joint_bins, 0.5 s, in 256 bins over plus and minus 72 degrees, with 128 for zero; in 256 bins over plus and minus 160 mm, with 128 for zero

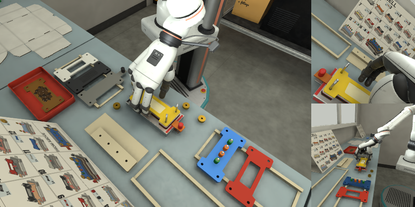R joints -57 10 115 -59 39 67, 439 450 61, 4 1 -100, 96 29 4, 64, tips 21 24 176, 34 109 178, 9 110 178, -14 57 86, -31 57 78. Torso joints 428. Base. Camera 632 753 561, -32 -48 -82, -85 53 2

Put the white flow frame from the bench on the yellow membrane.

128 126 127 131 130 123 120 128 128 128 128 128 128 128 128 128 128 128 132 128 127 131 128 128 128 128
